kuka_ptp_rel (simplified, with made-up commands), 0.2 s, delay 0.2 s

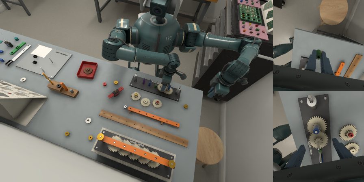R joints 116 5 -100 105 -66 77 17, 324 56 76, 0 0 -100, 98 -21 0, 77. L joints 122 57 -102 101 -70 101 -62, 431 285 162, 0 0 -100, 96 -29 0, 13. Torso joints 255. Base. Camera 795 -144 785, -50 4 -86, -2 100 5

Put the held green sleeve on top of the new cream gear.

R: PTP_REL {A1 0.49, A2 5.10, A3 -0.01, A4 2.66, A5 0.12, A6 1.18, A7 -1.02}
L: PTP_REL {A1 0.03, A2 -0.50, A3 0.34, A4 1.31, A5 0.54, A6 -0.31, A7 1.84}
L: GRIP(0.3)
